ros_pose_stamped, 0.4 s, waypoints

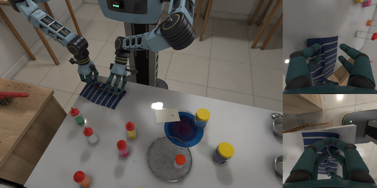R 368 -143 31, 6 3 -100, -99 12 -6, 0, tips 19 -4 132, 19 7 133, -19 8 133, -19 -7 133. L 399 12 48, 64 -6 -77, 76 -8 64, 47, tips 19 32 131, 19 -32 131, -19 -31 131, -19 31 131. Base. Camera 867 312 735, -56 -20 -80, -29 96 -4
right_pose: {position: {x: 0.3678, y: -0.1427, z: 0.0314}, orientation: {x: -0.662, y: 0.748, z: -0.010, w: 0.032}}
right_gripper: {position: 0.0000}
right_thumb: {thumb_x: 0.0188, thumb_y: -0.0036, thumb_z: 0.1324}
right_index: {index_x: 0.0186, index_y: 0.0070, index_z: 0.1329}
right_middle: {middle_x: -0.0186, middle_y: 0.0076, middle_z: 0.1326}
right_ring: {ring_x: -0.0186, ring_y: -0.0066, ring_z: 0.1328}
left_pose: {position: {x: 0.3994, y: 0.0115, z: 0.0480}, orientation: {x: 0.698, y: 0.630, z: 0.229, w: 0.252}}
left_gripper: {position: 0.0474}
left_thumb: {thumb_x: 0.0186, thumb_y: 0.0319, thumb_z: 0.1311}
left_index: {index_x: 0.0186, index_y: -0.0317, index_z: 0.1312}
left_middle: {middle_x: -0.0186, middle_y: -0.0314, middle_z: 0.1312}
left_ring: {ring_x: -0.0186, ring_y: 0.0314, ring_z: 0.1313}
base: {forward: 0.0000, left: 0.0000, turn_left: 0.000}

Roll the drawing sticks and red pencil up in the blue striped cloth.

right_pose: {position: {x: 0.3750, y: -0.1444, z: 0.0309}, orientation: {x: -0.662, y: 0.748, z: -0.012, w: 0.034}}
right_gripper: {position: 0.0048}
right_thumb: {thumb_x: 0.0188, thumb_y: -0.0157, thumb_z: 0.1314}
right_index: {index_x: 0.0186, index_y: 0.0160, index_z: 0.1309}
right_middle: {middle_x: -0.0186, middle_y: 0.0156, middle_z: 0.1306}
right_ring: {ring_x: -0.0186, ring_y: -0.0156, ring_z: 0.1309}
left_thumb: {thumb_x: 0.0186, thumb_y: 0.0321, thumb_z: 0.1311}
left_index: {index_x: 0.0186, index_y: -0.0317, index_z: 0.1313}
left_middle: {middle_x: -0.0186, middle_y: -0.0318, middle_z: 0.1312}
left_ring: {ring_x: -0.0186, ring_y: 0.0318, ring_z: 0.1314}
base: {forward: -0.0001, left: -0.0002, turn_left: 0.000}
